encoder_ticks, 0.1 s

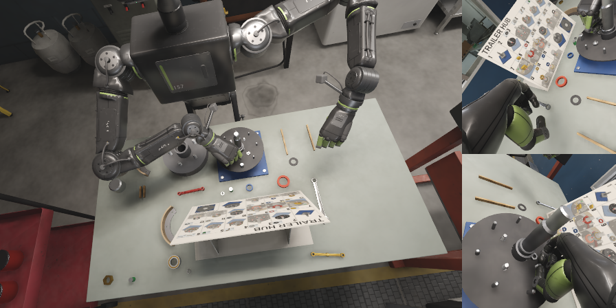R joints 62 19 -91 129 33 -74 56, 282 80 926, -2 3 -100, 58 82 1, 0, tips 16 39 104, 19 58 106, 7 43 70, -10 40 62, -21 40 56. L joints 54 111 -68 122 118 -42 -41, 318 402 1015, 1 1 -100, -76 65 0, 8, tips 18 -30 106, 18 -63 108, 7 -43 74, -10 -40 66, -22 -39 60. Torso joints 474. Base. Camera 646 126 1761, -41 -5 -91, 13 98 -11
2750,2263,1011,3511,2424,1201,2682,0,16,39,104,19,58,106,7,43,70,-10,40,62,-21,40,56,2665,3308,1272,3435,3388,1570,1582,8,18,-30,106,18,-63,108,7,-43,74,-10,-40,66,-22,-39,60,474,0,0,2048

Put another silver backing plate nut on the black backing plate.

2677,2171,1017,3512,2282,942,2946,0,19,46,100,21,49,101,7,43,67,-10,40,59,-20,40,55,2664,3306,1271,3433,3388,1570,1581,7,18,-31,106,18,-63,107,7,-43,74,-10,-40,66,-21,-39,59,474,0,0,2048
